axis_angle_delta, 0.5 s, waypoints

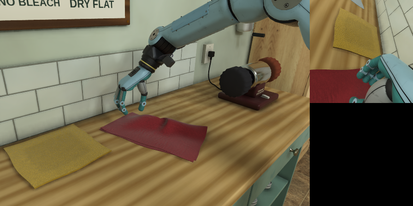R 784 -516 961, -3 -1 -100, 91 40 -4, 38, tips 15 21 124, 21 73 125, 4 73 126, -12 74 122, -27 76 110. Camera 710 195 1285, 0 -92 -39, -100 -2 3

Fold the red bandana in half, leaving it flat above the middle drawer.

position: -11.1 -1.2 1.7; rotation: 0.08 -0.16 0.98 10.9; gripper: 3.8; thumb: 0.0 -0.1 0.0; index: -0.1 0.1 0.0; middle: 0.0 0.0 0.0; ring: 0.0 0.0 0.0; little: 0.0 0.0 0.0
